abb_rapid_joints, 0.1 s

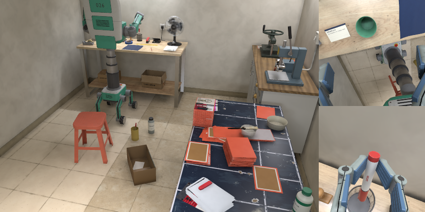R joints 112 -2 32 51 -106 -13 80, 853 -75 309, 88 22 -43, 24 -97 -1, 17. L joints 152 14 41 89 -29 -78 41, 478 152 438, 0 0 -100, 0 -100 0, 116. Torso joints 301. Base. Camera -3049 -1515 1156, 85 25 -47, 28 -96 0
T_ROB_R: MoveAbsJ [112.5,-1.8,32.1,51.2,-105.7,-12.9,80.3], vmax, fine, tool0;
T_ROB_R: g_MoveTo 16.7;
T_ROB_L: MoveAbsJ [152.2,14.3,41.5,89.5,-29.0,-78.5,40.7], vmax, fine, tool0;
T_ROB_L: g_MoveTo 116.0;
Set_torso [300.8];
Set_base [0.0,0.0,0.0];

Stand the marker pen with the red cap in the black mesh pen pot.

T_ROB_R: MoveAbsJ [110.5,-1.6,32.7,50.6,-112.1,-12.8,85.1], vmax, fine, tool0;
T_ROB_R: g_MoveTo 0.2;
T_ROB_L: MoveAbsJ [152.0,14.3,41.5,89.3,-29.0,-78.5,40.7], vmax, fine, tool0;
